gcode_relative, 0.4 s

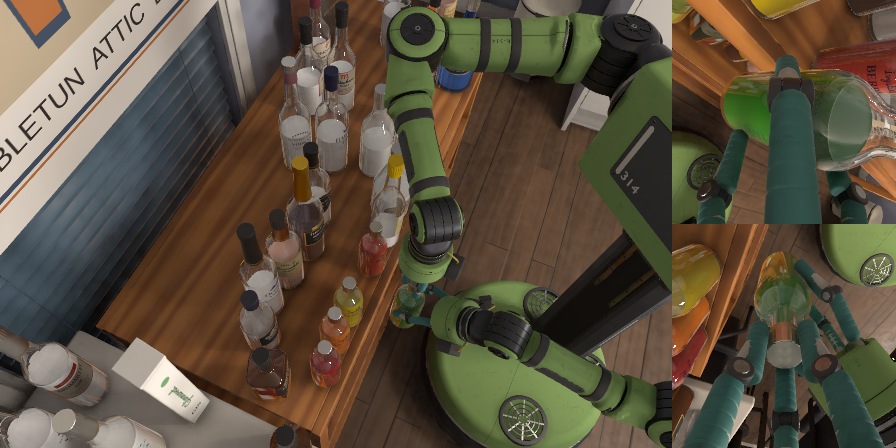R 411 -95 184, 0 0 -100, -97 -24 0, 25. L 406 -85 77, 36 -63 -69, 34 -60 73, 65. Camera 682 211 1071, -17 -46 -87, -94 35 0

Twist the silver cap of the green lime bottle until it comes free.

T1 G91 G1 X-0.6 Y0.1 Z0.6 A-0.1 B0.1 C26.9 S0.0
T2 G91 G1 X0.0 Y0.0 Z0.0 A0.0 B0.0 C0.0 S55.8
